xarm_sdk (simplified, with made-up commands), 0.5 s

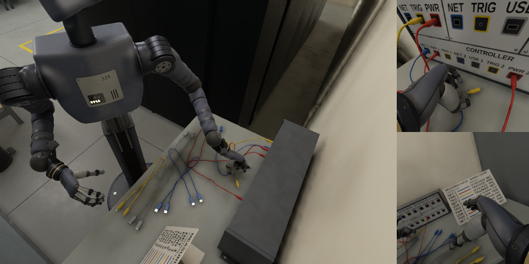R 314 -116 242, 22 86 -46, 97 -14 20, 96, tips 15 -12 123, 21 106 124, 4 106 125, -13 107 122, -28 104 102. L 417 447 40, 52 -14 -84, -27 -96 0, 11, tips 18 -28 106, 17 -66 108, 6 -44 74, -10 -40 66, -22 -39 60. Base. Camera 777 25 979, -56 30 -77, 44 90 3
right.set_servo_cartesian([314.4, -115.7, 242.0, 156.8, -60.0, 102.2])
right.set_gripper_position(850)
right.move_thumb(15.0, -12.1, 123.0)
right.move_index(21.1, 105.7, 124.2)
right.move_middle(4.0, 106.4, 125.3)
right.move_ring(-12.5, 106.8, 121.6)
right.move_little(-28.2, 104.4, 102.2)
left.set_servo_cartesian([417.0, 447.3, 40.0, -179.9, -32.6, -15.5])
left.set_gripper_position(100)
left.move_thumb(17.6, -28.4, 106.1)
left.move_index(17.4, -65.8, 107.6)
left.move_middle(6.2, -43.5, 73.9)
left.move_ring(-10.0, -40.0, 65.7)
left.move_little(-21.5, -38.5, 59.8)
base.move(0.0, 0.0, 0.0)

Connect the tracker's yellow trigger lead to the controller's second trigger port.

right.set_servo_cartesian([314.7, -115.7, 241.9, 156.8, -60.0, 102.2])
right.move_thumb(14.9, -12.0, 123.1)
right.move_index(21.1, 105.6, 124.3)
right.move_middle(3.9, 106.3, 125.3)
right.move_ring(-12.6, 106.7, 121.6)
right.move_little(-28.2, 104.3, 102.2)
left.set_servo_cartesian([446.0, 435.5, 0.1, -179.6, -25.6, -13.8])
left.move_thumb(17.7, -28.3, 106.1)
left.move_index(17.1, -65.9, 107.6)
left.move_middle(6.1, -43.8, 74.0)
left.move_ring(-10.1, -40.0, 65.7)
left.move_little(-21.3, -38.6, 59.8)
